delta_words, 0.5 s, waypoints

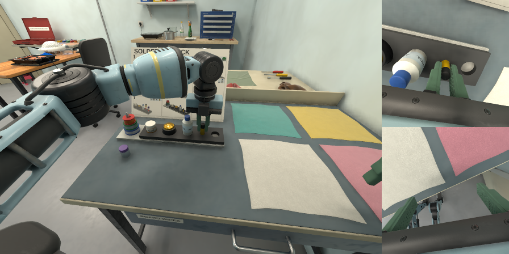R 404 242 134, 0 100 0, 94 0 -34, 110. L 43 314 403, 0 100 0, 99 0 -12, 15. Base. Head 20 38. Camera 1167, 0 61 79, 100 0 0

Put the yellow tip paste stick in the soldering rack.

R right 0 L right 0 tipaway 0 open 11 E500500
